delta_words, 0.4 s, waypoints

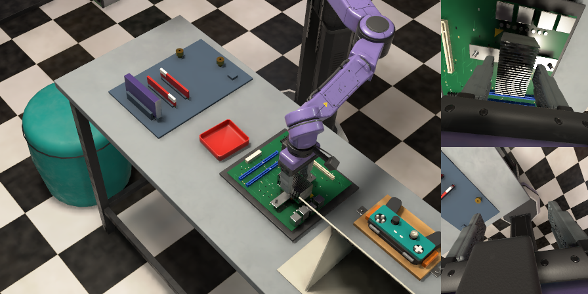R -257 992 1627, 0 100 0, -27 0 96, 94. L 187 1239 936, -1 100 0, -76 -1 -65, 58. Base. Camera 1325, 0 76 64, 100 0 0

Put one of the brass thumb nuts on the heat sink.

R right 0 L left 20 up 50 away 50 ccw 5 B500500501
